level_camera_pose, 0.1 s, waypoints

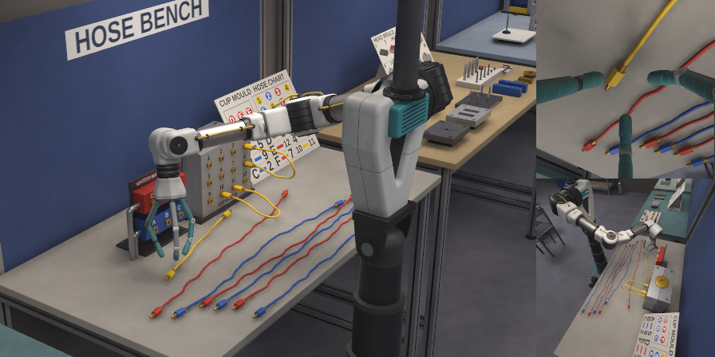R -243 1098 2007, 6 96 -28, 96 -13 -24, 54, tips 0 -33 199, 29 17 199, -29 17 199. Base. Camera 1159, 0 40 92, 100 0 0
R439774752506596472596487476054t500500500i500500500m500500500 B500500500

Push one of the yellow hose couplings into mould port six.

R439784752505596473596487474027t500516496i482490495m519490495
